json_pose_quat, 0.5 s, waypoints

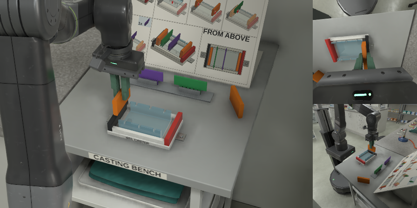R 498 -15 94, 0 0 -100, 14 99 0, 11. Camera -337 -301 815, 74 18 -65, 22 -98 -1
{"arm": {"position": [0.498, -0.015, 0.094], "rotation": [0.001, 0.071, 0.997, 0.001], "gripper": 0.011}}

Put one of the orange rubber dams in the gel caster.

{"arm": {"position": [0.496, -0.015, 0.091], "rotation": [0.000, 0.069, 0.998, 0.000], "gripper": 0.007}}
